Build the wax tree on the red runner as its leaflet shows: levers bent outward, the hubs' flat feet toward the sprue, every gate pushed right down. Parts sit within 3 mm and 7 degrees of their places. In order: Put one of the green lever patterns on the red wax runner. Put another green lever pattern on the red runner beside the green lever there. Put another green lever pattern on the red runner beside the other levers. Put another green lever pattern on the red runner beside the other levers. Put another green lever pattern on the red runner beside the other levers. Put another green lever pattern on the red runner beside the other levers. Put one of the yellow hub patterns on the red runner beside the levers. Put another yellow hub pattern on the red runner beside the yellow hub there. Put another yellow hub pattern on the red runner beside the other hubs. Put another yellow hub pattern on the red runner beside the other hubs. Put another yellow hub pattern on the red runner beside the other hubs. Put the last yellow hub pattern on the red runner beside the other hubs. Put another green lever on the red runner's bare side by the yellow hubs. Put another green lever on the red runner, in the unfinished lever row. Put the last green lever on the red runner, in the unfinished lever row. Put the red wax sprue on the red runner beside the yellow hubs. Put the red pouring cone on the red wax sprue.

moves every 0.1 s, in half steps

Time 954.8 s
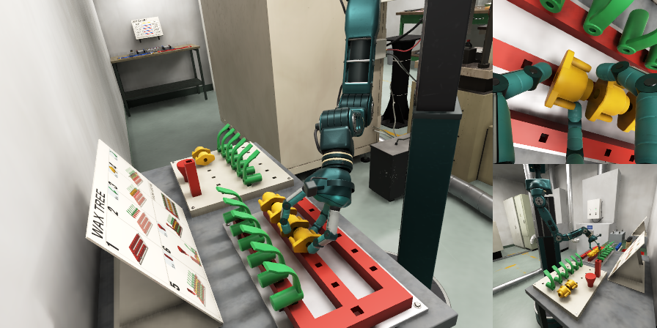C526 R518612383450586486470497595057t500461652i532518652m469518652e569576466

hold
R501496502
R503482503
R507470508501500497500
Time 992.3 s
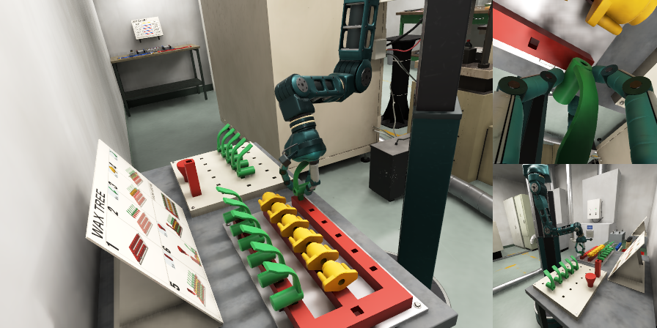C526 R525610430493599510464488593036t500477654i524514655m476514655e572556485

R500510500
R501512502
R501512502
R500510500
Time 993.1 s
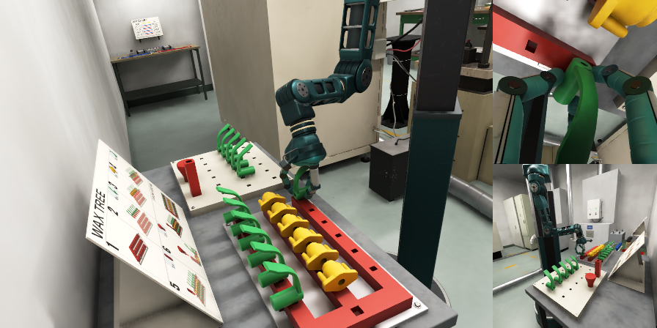C526 R525612430493599510465489593036t500477654i524514655m476514655e572556485

Rt500499500i501500500m499500500
R499502503i502501500m498501500
Rt500499499i503501500m498501500
R500502500t500498499i503502500m497502500
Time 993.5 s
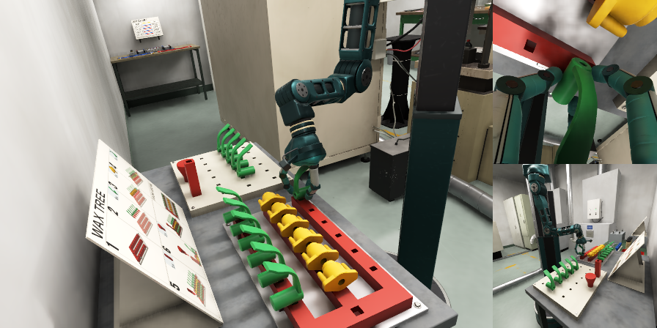C526 R525613431493599510464489593040t500474654i525515655m475515655e572556486

Rt500494499i505503499m495503499
Rt500492499i505503498m495503498
Rt500495499i502501498m498501498
R498496501t500499499i500500498m501500498
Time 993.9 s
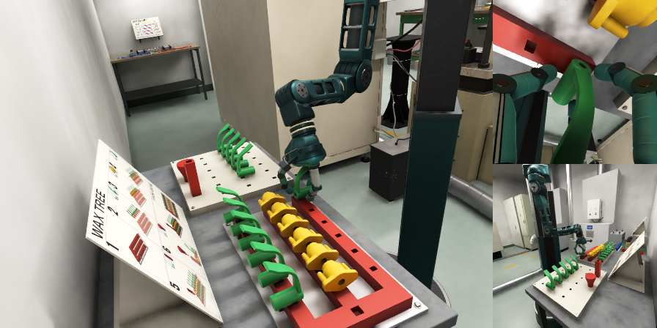C526 R525613430493599510464489593051t500467653i530517654m470517653e572556485

R496484501i498499499m502499499
R492468501498502501500
R481450501495502504500
R473440502493504505500
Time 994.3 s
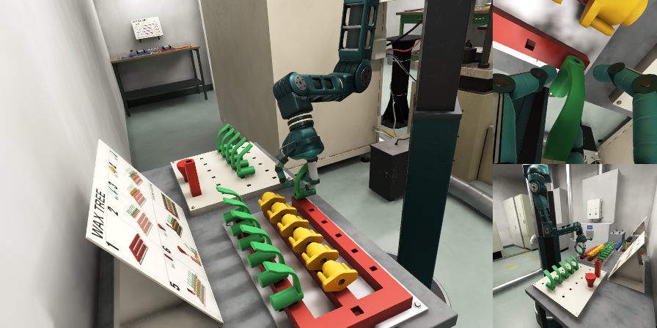C526 R523607431492599508465490593048t500468652i528516653m472516653e571556485

R472442505494504507500
R471448513496502506500
R468446528495502508500
R461440543493504509500
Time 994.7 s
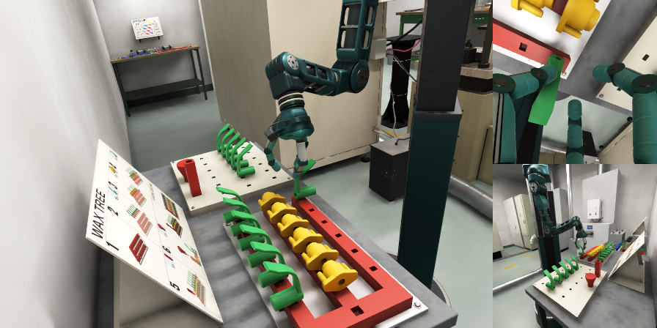C526 R517595433487599504468492594048t500468652i528516653m472516653e569556485

R457440562492504512500
R457442577493504516500
R459448587496504517500
R460452591496504517500
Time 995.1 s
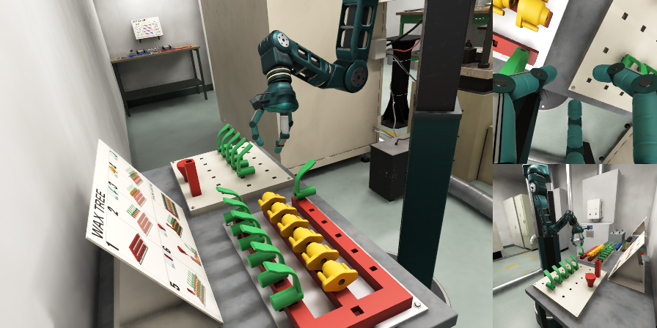C526 R508583448477597499471495596048t500468652i528516653m472516653e569556489

R459460593496504517500
R460470595495502519500
R458484598495500519500
R458500596496500517500
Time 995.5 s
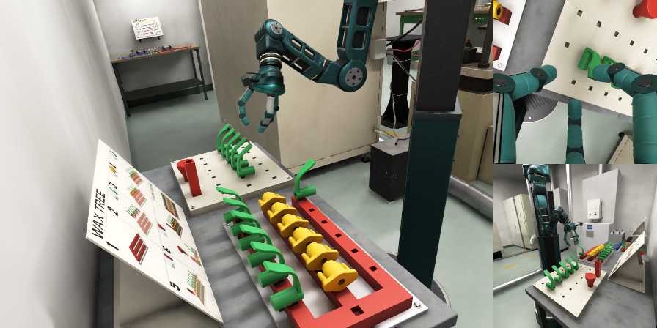C526 R500576465466594495473496596048t500468652i528516653m472516653e570556493

R458526579500496511500
R461552554501492504500
R463576516504492499500
R466590490503494497500
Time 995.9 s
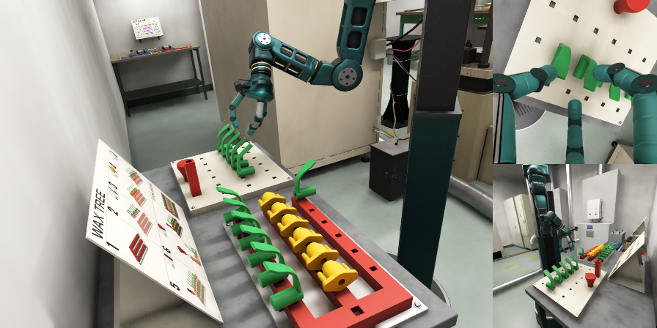C526 R491585479461592492469495595048t500468652i528516653m472516653e569556495

R474592478505496496500
R483582479505498496500
R490560487506498498500
R492538497504500500500
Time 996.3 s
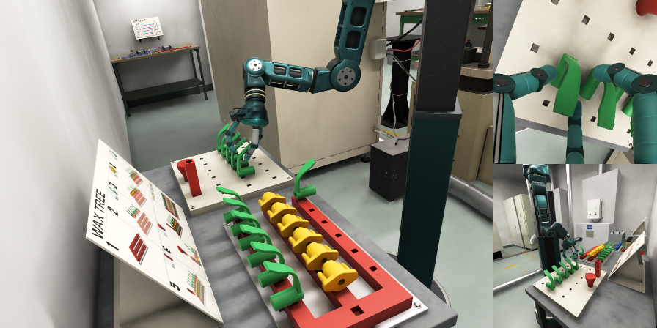C526 R487601475464593494467494594048t500468652i528516653m472516653e567556495

hold
hold
R500500500
hold
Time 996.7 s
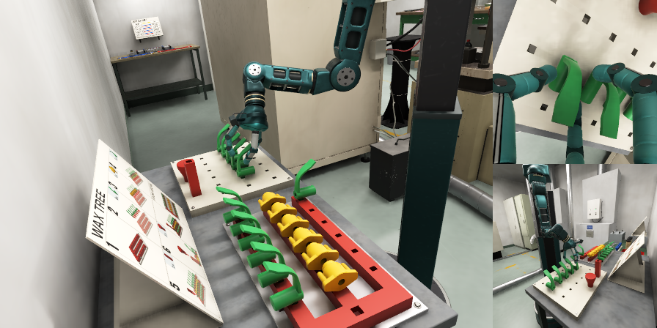C526 R486604475464593495467492594048t500468652i528516653m472516653e567556494

R500502500501500497500
R499502498502500493500
R497504497503498486500
R495508498505498479500
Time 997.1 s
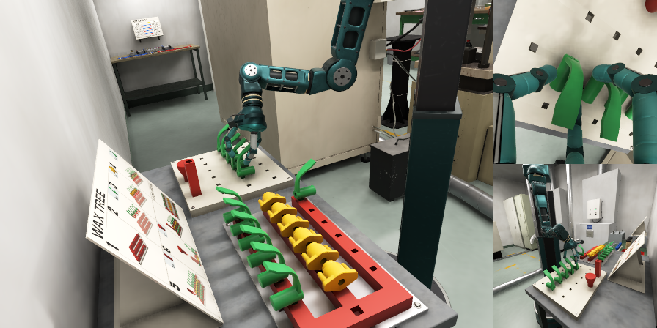C526 R486605475470595496466493594048t500468652i528516653m472516653e564555494

R494510500505500474500
R496516500505500474500
R497522499505500479500
R502530499503500486500
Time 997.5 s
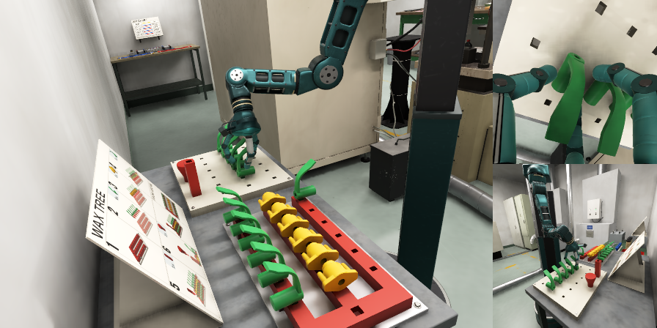C526 R486609475486599500465495593048t500468652i528516653m472516653e554553494

R502536499503500490500
R502534499
R502528499
R502518499
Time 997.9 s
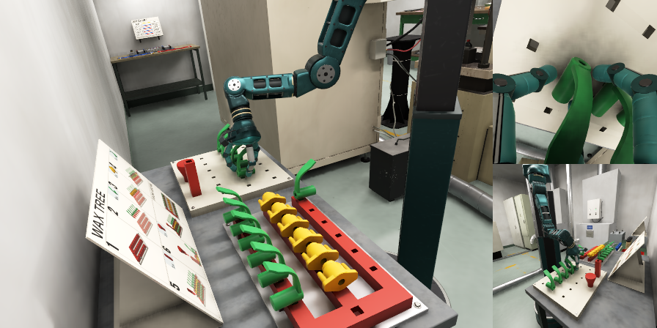C526 R486616475489599501464495593048t500468652i528516653m472516653e552552493

hold
R500500500
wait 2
Rt500501500i499499500m501499500
Rt500506501i496498501m504498501
Rt500506501
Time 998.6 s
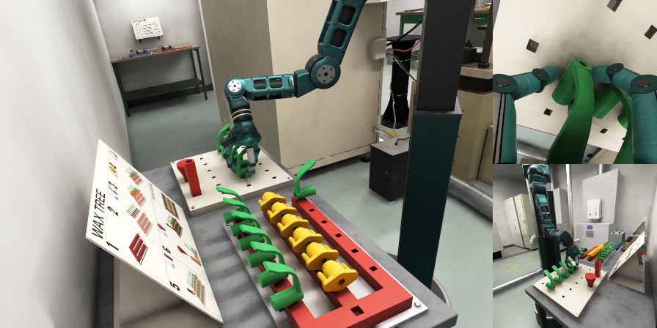C526 R486616475489599501465495593046t500469653i527516653m473516653e552552493

Rt500507501i496497501m504497501
Rt500508500i494497500m506497500
Rt500510498i494496499m506496499
Rt500512497i493496499m507496499
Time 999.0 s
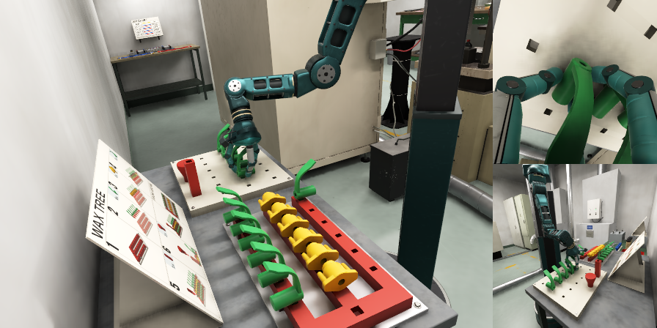C526 R486616475489599501465495593036t500475654i524514654m476514654e552552493

Rt500514495
Rt500515494
Rt500516493
Rt500517493
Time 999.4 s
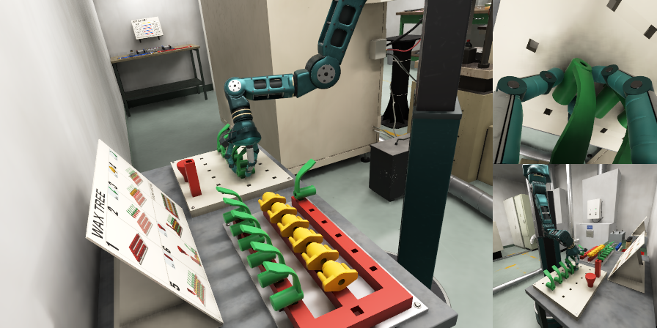C526 R486616475489599501465495593036t500477654i524514655m476514655e552552493

hold
hold
R500490500
R500478500
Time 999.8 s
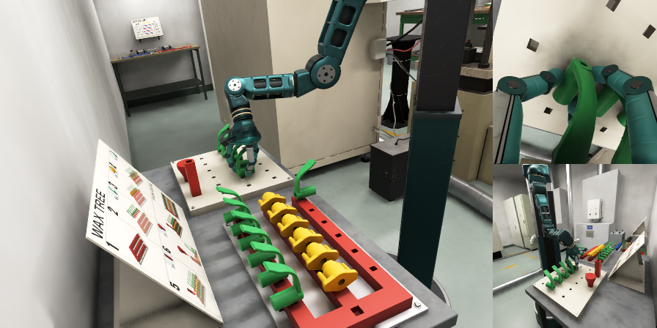C526 R486615475489599501465495593036t500477654i524514655m476514655e552552493

R500466500
R502460499
R510452487499500498500
R521446471500500496500
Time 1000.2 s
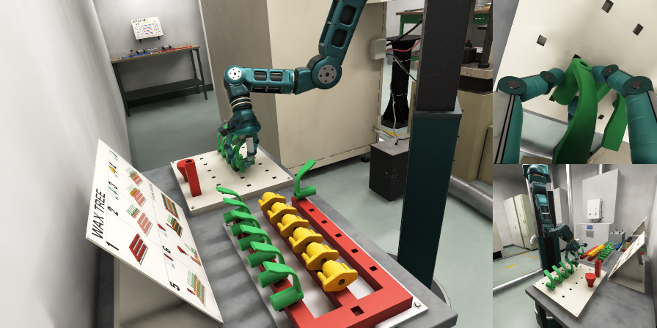C526 R487606473490599500465496593036t500477654i524514655m476514655e553552493

R536442450502498493500
R548440430502498493500
R554446419503500492500
R557452416504500494500
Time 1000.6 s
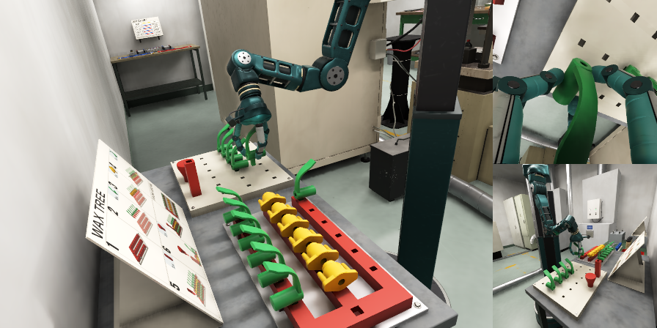C526 R497594459494600503464495593036t500477654i524514655m476514655e556553489

R558460413504500494500
R560466410505502496500
R561474408504504499500
R563482407504502499500
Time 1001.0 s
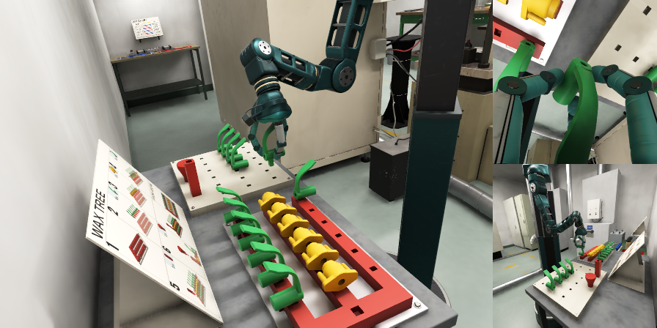C526 R508588443496600506465493593036t500477654i524514655m476514655e559553483

R563492407503502501500
R563500409503502501500
R560516421501502502500
R550530436
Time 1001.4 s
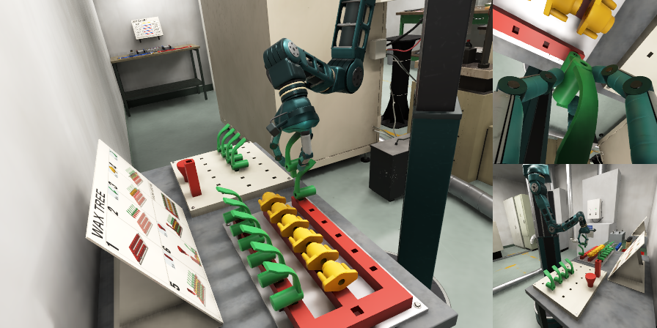C526 R522589423495599509466490594036t500477654i524514655m476514655e563553477

R541540456496500501500
R532546472
R525558486496498501500
R521564492496496501500
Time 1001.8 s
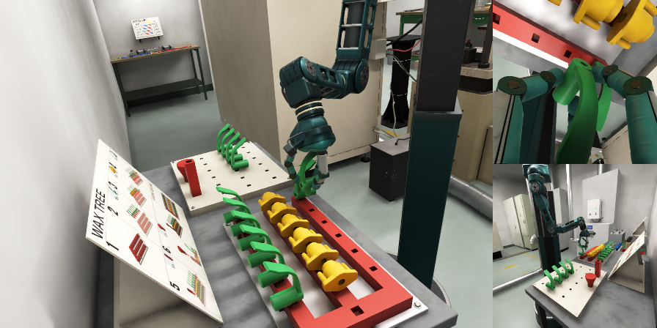C526 R529600417494600508466491593036t500477654i524514655m476514655e567554478

R514558499
R506540500
R501520502
R501508502498500501500
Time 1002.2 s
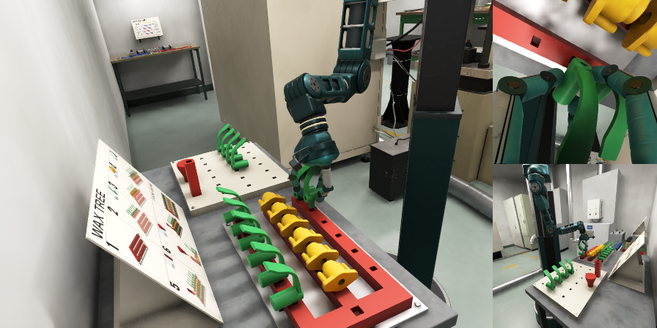C526 R530607417494600507465492593036t500477654i524514655m476514655e569555480

hold
R500498500
hold
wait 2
R498498501
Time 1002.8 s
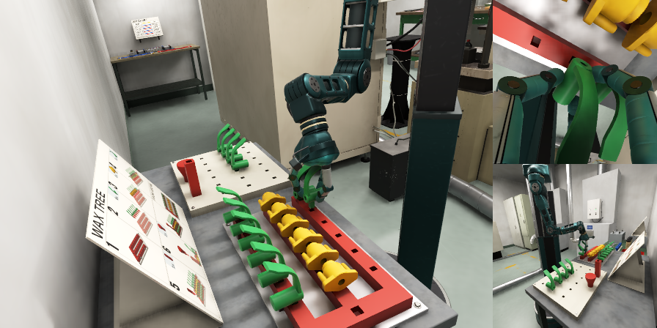C526 R530607417494600506465492593036t500477654i524514655m476514655e570555480

hold
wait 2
R502502499502500499500
R501506497506500500500
R501508497506498500500
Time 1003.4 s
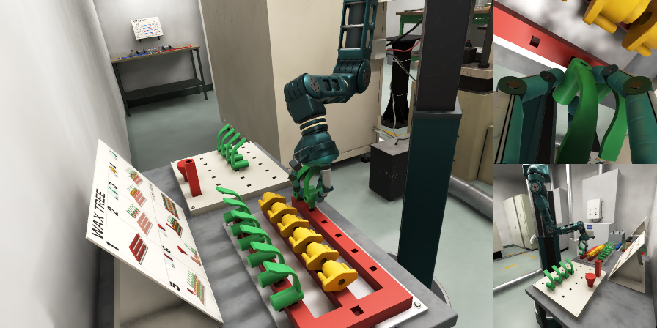C526 R530607417494600507465491593036t500477654i524514655m476514655e569555479

R502508499
R502508499
R500510500
R501510502
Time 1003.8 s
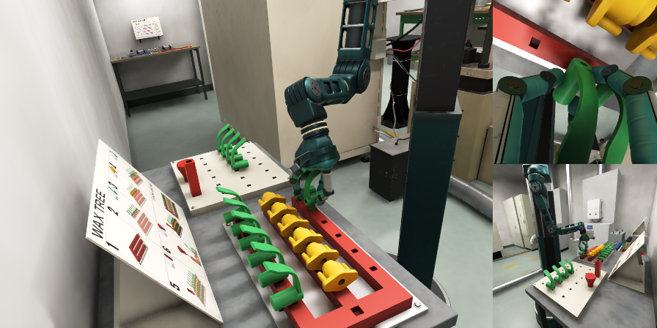C526 R530609417494599509464489593036t500477654i524514655m476514655e569555479

R501510502
R500512500
R500514500
R500512500
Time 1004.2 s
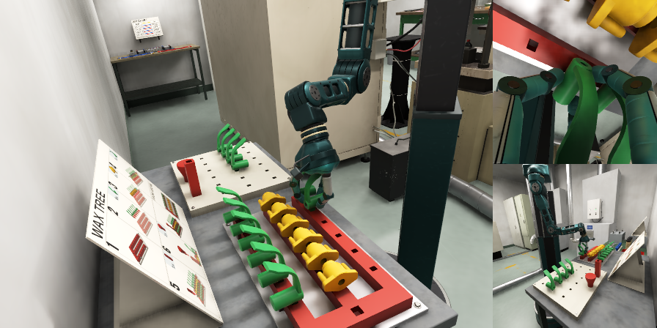C526 R530611417494599509464489593036t500477654i524514655m476514655e569555479

R500510500
hold
hold
R500504500t500502499i496498499m504497499
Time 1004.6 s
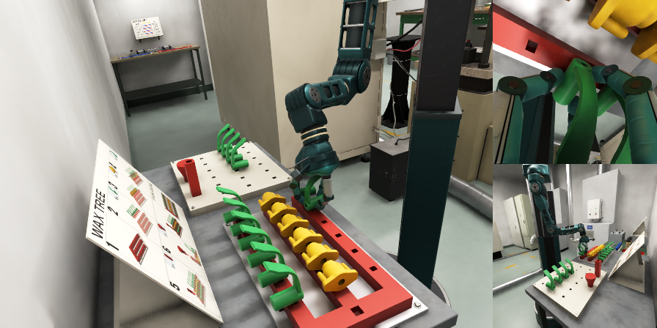C526 R530613417494599509464489593036t500477654i524514655m476514655e569555479

Rt500501500i499499500m501499500
Rt500499500i501500500m499500500
R500504500i502501500m498501500
Rt500499500i502501500m498501500
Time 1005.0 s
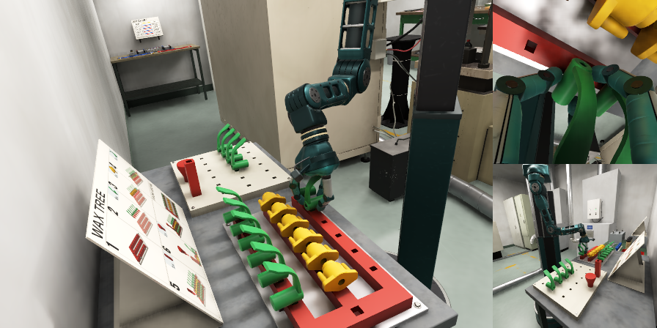C526 R530613417494599509464489593039t500474654i525514655m475515655e569555479

R500502500t500498500i503502500m497502500
Rt500494499i505503499m495503499
Rt500492498i506503498m495503498
Rt500495498i502501498m498501498
